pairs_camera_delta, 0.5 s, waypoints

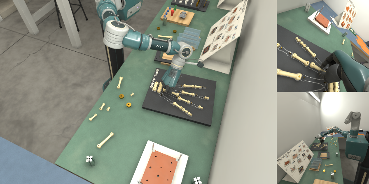R 170 -5 1031, 1 57 82, -51 71 -49, 0, tips 16 38 124, 17 57 126, 7 45 63, -10 43 56, -22 42 51. Base. Camera 877, -1 -60 -80

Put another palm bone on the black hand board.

position x=-1 y=+4 z=+4 rotation rx=-0.1 ry=+0.0 rz=+0.0 thumb thumb_x=+2 thumb_y=+13 thumb_z=-5 index index_x=+2 index_y=-13 index_z=-5 middle middle_x=+0 middle_y=+0 middle_z=+0 ring ring_x=+0 ring_y=+0 ring_z=+0 little little_x=+0 little_y=+0 little_z=+0 | base forward=+0 left=+0 turn_left=+0.0
